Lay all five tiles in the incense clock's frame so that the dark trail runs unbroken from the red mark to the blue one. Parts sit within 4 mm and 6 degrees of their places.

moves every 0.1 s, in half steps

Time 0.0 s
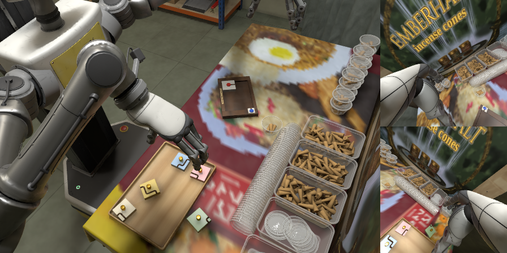C551 R482626338499600501589501455104t509490633i525612635m507613635r489613631e405609291 L544608424500600500411501546104t509510633i525388635m507387635r489387631e518607509

R498498501 L498498501
hold
Rr500489501
Rr499455493
Ri501500500r499437468
Rr500446443
Rr501475449
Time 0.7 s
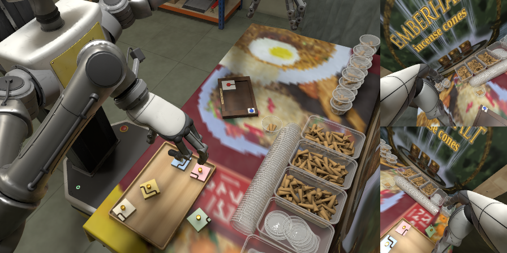C551 R482626338499600501589501455104t509490633i526612635m507613635r488548600e405609291 L544608424500600500411501546104t509510633i525388635m507387635r489387631e518607509

Rr501495472
hold
Rt500502501i500499500
R496500502t501506501i500496501m500496500
R494502501500498500500t501509501i500493500m500493500e490494498
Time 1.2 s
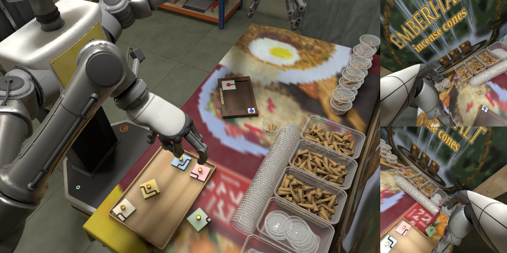C551 R482626338499600501589501455104t509492633i526610635m507612635r489543572e405609291 L544608424500600500411501546104t509510633i525388635m507387635r489387631e518607509

R488506498500496500500t502510500i500491500m500490500e478490494
R481508497500494500500t501507500i500490500m500489500e470494491
R474512496500492500500i500490500m500489500e467504488
R470516495500488500500t501502499i500489500m500489500
R467520494500486500500t501506500i500489500m500489500
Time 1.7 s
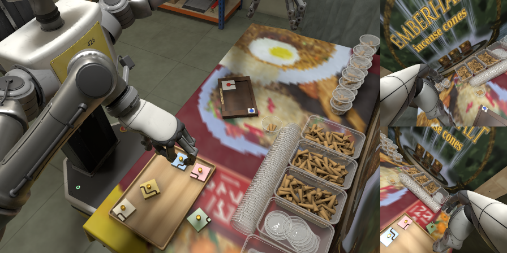C551 R477630337499600500592501461077t511502634i526594636m506595635r489543572e397608289 L544608424500600500411501546104t509510633i525388635m507387635r489387631e518607509

R463524494500486500500t501509500i500489500m500489500
R459526491500486500500t502510500i500489500m500489500
R455526491502486499500t502510500i500489500m500489500
R452530490502486499500t502510500i500495500m500494500e437526490
R452532490500484500500t502510500i500495500m500495500
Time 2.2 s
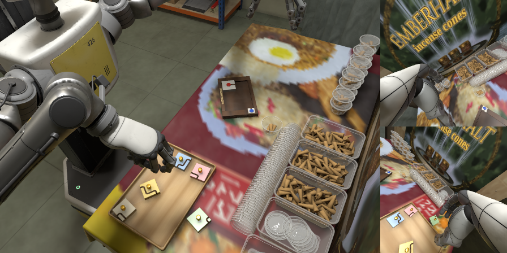C551 R467636335500600500596500473048t513515634i526579636m506580635r489543572e380613286 L544608424500600500411500546104t509510633i525388635m507387635r489387631e518607509

R452536490501484502500t502510500i500497500m500496500
R451536493501486502500t500509498i499492498m500493498r500500498
R451538493500486500500t500499500i500499500m500499500r500500499
R451540493500486500500t500500501
R455540491501486502500t500506499i500499500m500498500
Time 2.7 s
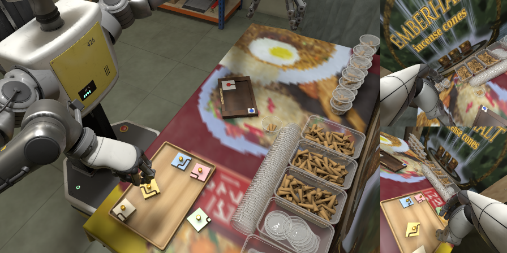C551 R453648333500600500599500488034t514524634i525574635m506575635r489543571e358613287 L544608424500600500411500546104t509510633i525388635m507387635r489387631e518607509

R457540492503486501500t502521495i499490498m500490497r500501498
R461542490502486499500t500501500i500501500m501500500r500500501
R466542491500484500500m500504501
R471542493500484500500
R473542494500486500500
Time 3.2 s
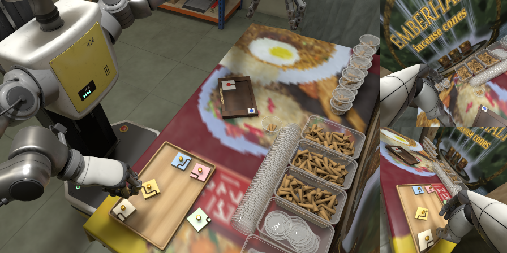C551 R444658330499600500600501501029t515529634i525574635m507574635r489543571e340604293 L544607424500600500411501546104t509510633i525388635m507387635r489387631e518607509

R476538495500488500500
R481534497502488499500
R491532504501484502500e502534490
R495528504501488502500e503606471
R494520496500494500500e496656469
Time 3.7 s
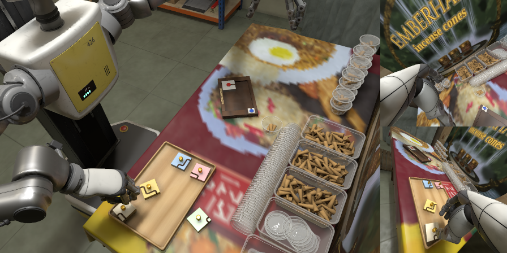C551 R440669330498600500599501515032t515527634i526575635m506575635r489543572e336608294 L544608424500600500411501546104t509510633i525388635m507387635r489387631e518607509

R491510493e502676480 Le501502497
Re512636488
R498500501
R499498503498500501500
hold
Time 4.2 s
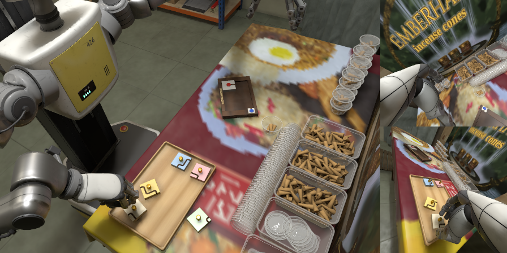C551 R439671329499600500599501516032t515527634i526575635m506575635r489543572e336634291 L544608424500600500411501546104t509510633i525388635m507387635r489387631e518607509

R499498503t500501500
R501498502i500499500m500499500
R505500502
R509500501
R514498498500502500500
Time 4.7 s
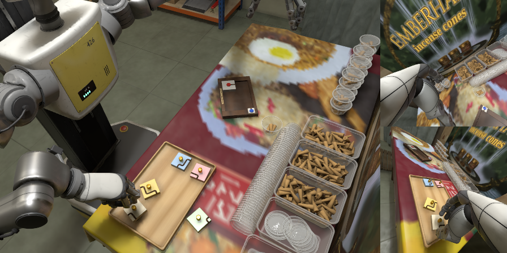C551 R440671329499600500599501516030t515528634i526574635m506574635r489543572e338635291 L544608424500600500411501546104t509510633i525388635m507387635r489387631e518607509

R519500498
R523504499500504500500
R521510498
R516518497499502498500
R511524500499502498500
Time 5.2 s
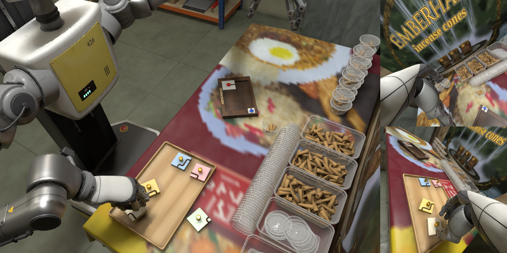C551 R446674328499600500599501513030t515528634i525574635m506574635r489543572e344638289 L544608424500600500411501546104t509510633i525388635m507387635r489387631e518607509

R505526502
R502524504500502500500
R499520503500504500500
R498514501
R498510501
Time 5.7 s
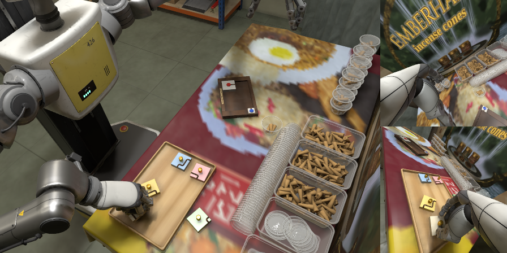C551 R447680328499600501599501511030t515528634i525574635m506574635r489543572e345641289 L544608424500600500411501546104t509510633i525388635m507387635r489387631e518607509

R498506501
hold
hold
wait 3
R497496503
hold
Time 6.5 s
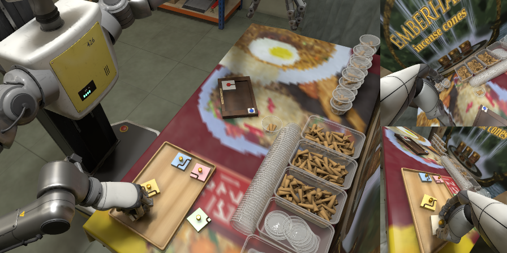C551 R447681328499600500599501511030t515528634i525574635m506574635r489543572e344642290 L544608424500600500411500546104t509510633i525388635m507387635r489387631e518607509

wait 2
Rt501504500i500497500m500497500
Rt501505500i500495500m500496500
Rm500496500
Rt501504500i500495500m500495500
Rt501504500i500495500m500496500
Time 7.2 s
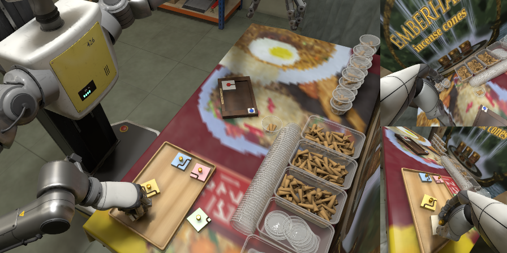C551 R447681328499600500599501511018t516534634i526568635m506568635r489543572e344641290 L544608424500600500411501546104t509510633i525388635m507387635r489387631e518607509

Ri500495500m500495500
Rt501504500i500495500m500495500
Rt501504500i500495500m500495500
Ri500495500m500495500
Rt501504500i500495500m500495500
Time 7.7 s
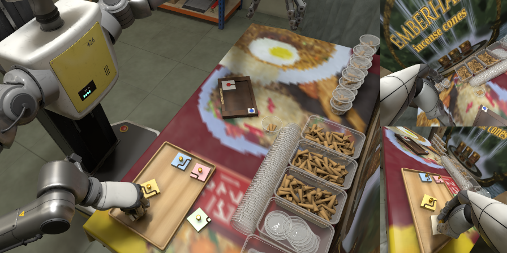C551 R447681328499600500599501511007t517538634i526561636m506561635r489543572e344641290 L544608424500600500411501546104t509510633i525388635m507387635r489387631e518607509

Rt500499500m500495500
Rt500501499i500498499m500499499
Rt501506498i499497498m500499498r500500498
Rt501512496i499496498m500498498r501500497
Rt501513496m500496498
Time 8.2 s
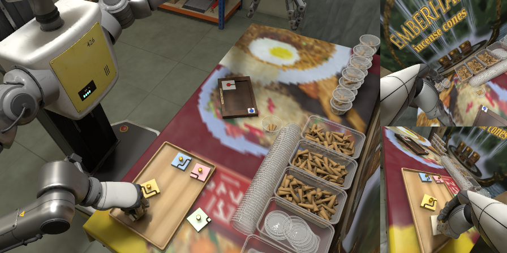C551 R447681328499600500599501511004t517540634i526559635m507560635r489543569e344641290 L544608424500600500411500546104t509510633i525388635m507387635r489387631e518607509

Rt501509498r500500497
Rt500506499m500497499r500500497
Rt500506499r500500497
Rt500506498r500500497
Rt500507498r500501497
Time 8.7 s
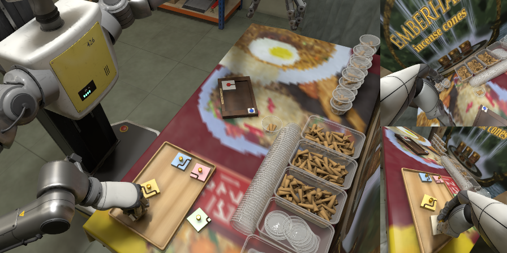C551 R447681328499600501599501511004t517540634i526560635m507560635r489543565e344641290 L544608424500600500411501546104t509510633i525388635m507387635r489387631e518607509

hold
R498496501t500508497r500501497
R498492501500502500500t500508497
R499486503t500507497r500501498
R499480503500502500500t500507498
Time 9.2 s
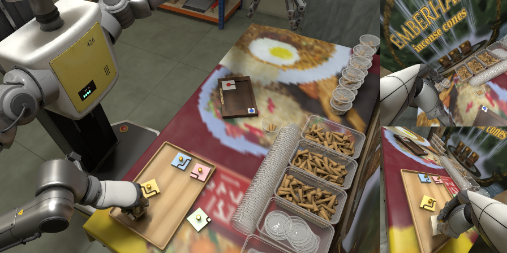C551 R447680328499600501599501510003t517540634i526560635m507560635r489545561e344641289 L544608424500600500411501546104t509510633i525388635m507387635r489387631e518607509

R499474503499504498500
R502470504499506498500t500508498m500496498r500502499
R506466508500506500500t501509497i498494498
R511462515500506500500t501510497m500495498
R517464523500508500500t501510497
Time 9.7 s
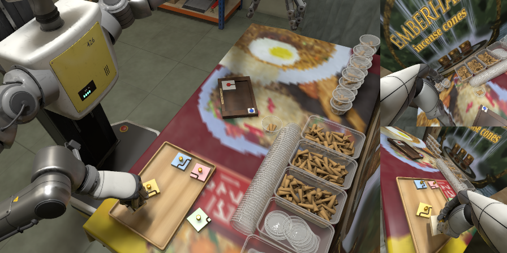C551 R449671330500600501600500504003t517540634i526560635m507559635r489547560e348637288 L544608424500600500411501546104t509510633i525388635m507387635r489387631e518607509

R521470534500508500500t501510497
R527478543498508501500t501510497
R534486549500510500500t501510497
R539492555500510500500t501510497
R539494562500510500500t501510497
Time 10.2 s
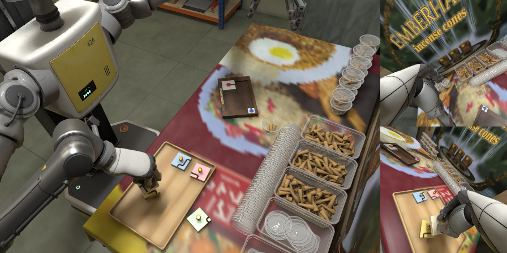C551 R458667343499600501600501495003t517540634i526560635m507559635r489547560e370640285 L544608424500600500411501546104t509510633i525388635m507387635r489387631e518607509

R540496563500510500500t501510497e620526512
R543498564499510498500t501510497
R545498565499510498500t501510497
R546498567500510500500t501510497
R547498569500510500500t501510497
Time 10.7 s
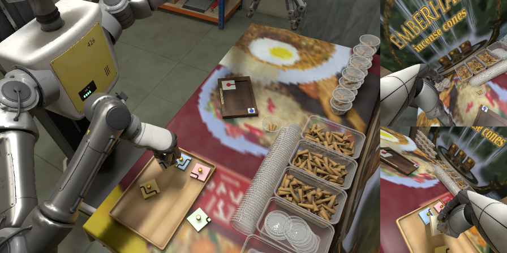C551 R471667360499600501599501485003t517540634i526560636m507559635r489547560e403644291 L544608424500600500411500546104t509510633i525388635m507387635r489387631e518607509

R549498568499510498500t500510497e605488542
R550498570499510498500t500510497e595456540
R549500575500510500500t500510497e592446543
R551498574500510500500t500510497e590448553
R553496573499510498500t500510497e586458559
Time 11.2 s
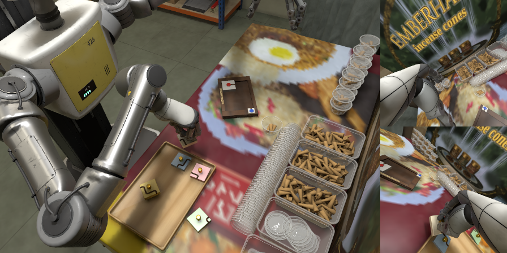C551 R483668377498600500597502477003t517540634i526560636m507559635r489547560e430634304 L544608424500600500411500546104t509510633i525388635m507387635r489387631e518607510

R552494571501510497500t500510497e577454563
R550496570502508499500t500510497e567458560
R549496568502510499500t500510497e563456567
R549498568501510497500t500510497e558470569
R549498568501510497500t500510497e556490574
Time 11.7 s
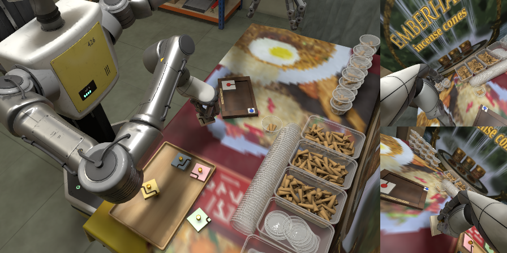C551 R500667398499600500594501467003t517540634i526560636m507559635r489547560e450622322 L544608424500600500411500546104t509510633i525388635m507387635r489387631e518607509

R549498568501510497500t500510497e548490573
R548498567502510499500t500510497e542470573
R547496565502510499500t500510497
R546494563501510497500t500510497
R544496562501508497500t500510497
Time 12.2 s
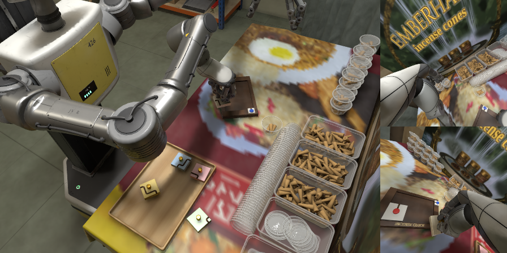C551 R512667414499600500591501458003t517540634i526560636m507559635r489547560e462617343 L544608424500600500411500546104t509510633i525388635m507387635r489387631e518608509

R543496560501508497500t500510497
R540498559501510497500t500510497e523484575
R539498555501510497500t500510496e517476571
R535496550502510499500t500510496
R531500548502510499500t500510497
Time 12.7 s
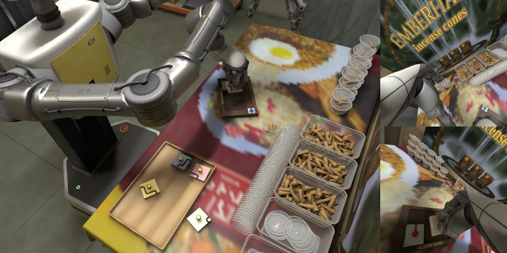C551 R524667431499600500586501449003t517540634i526560636m507559635r489547560e468613363 L544608424500600500411501546104t509510633i525388635m507387635r489387631e518607509

R530500546501510497500t500509497
R526504541501508497500t500509497i499495498
R523506534502506499500t500510497
R518512527502506499500t500510497
R514518522501506497500t500510497
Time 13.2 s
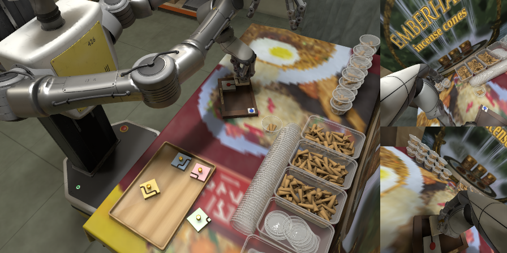C551 R531670441499600501582501443003t517540634i526560635m507559635r489547560e470614378 L544608424500600500411500546104t509510633i525388635m507387635r489387631e518607509

R508520514501504497500t500510497e501502528
R502518506499504498500t500510497e499498518
R498512501t500510497e500500511
R497508499t500509497e501498506
R497504499502500499500t500509497e500492504
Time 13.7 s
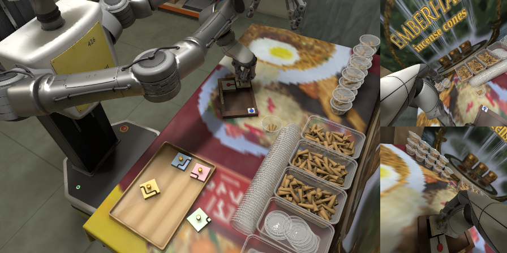C551 R533675443500600500581500441003t517540634i526560635m507559635r489547560e469613383 L544608424500600500411501546104t509510633i525388635m507387635r489387631e518607509

Rt500510497e501500502
Rt500510497
Rt500510497
Rt500509497
Rt500509496
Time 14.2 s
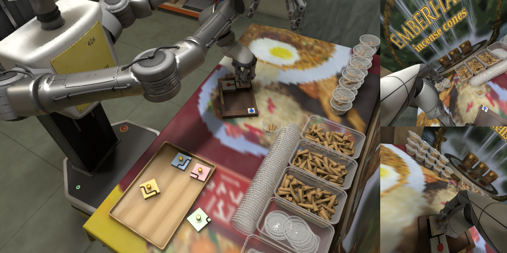C551 R533675443500600501581501441003t517540634i526560635m507559635r489547560e469613382 L544608424500600500411501546104t509510633i525388635m507387635r489387631e518607509

Rt500510496
R497496497t500510497
Rt500509497
R497498497t500509497
Rt500509497
Rt500509497
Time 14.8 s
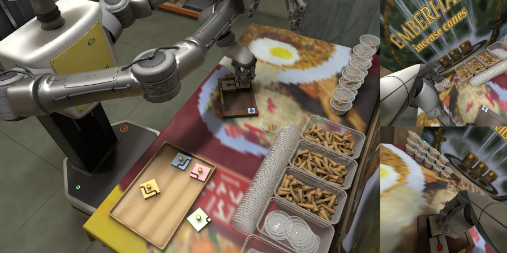C551 R532675442500600501581501441003t517540634i526560635m507559635r489547560e469613382 L544608424500600500411501546104t509510633i525388635m507387635r489387631e518607509

R497498499500502500500t500509497
R496498502497502499500t500509497e499496513
R497500503496502495500t500509497e499490518
R495502504496504495500t500509497m499495497e498488520
R494504502496504495500t500509497
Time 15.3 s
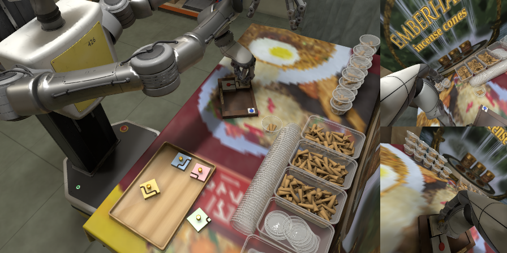C551 R532675443502600499579498439003t517540634i526560635m507559635r489547560e469611385 L544608424500600500411501546104t509510633i525388635m507387635r489387631e518607509

R498506501t500509497e498492516
R500506500t500509497m500496498e498492512
R497506499t500509497
R497506499t500509497
R497508499t500509497
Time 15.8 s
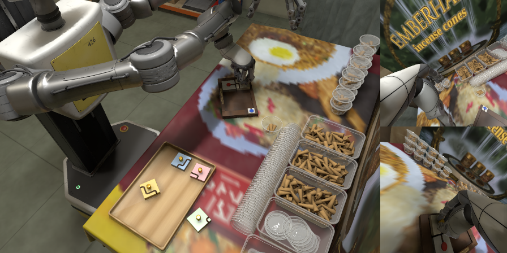C551 R532678443503600497579496438003t517540634i526559635m507559634r489547560e469609386 L544608424500600500411501546104t509510633i525388635m507387635r489387631e518607509

R497506499t500510497
R497498499t500510497
Rt500510497i499496499m500497499
Rt500510497
Rt500510497
Rt500510497
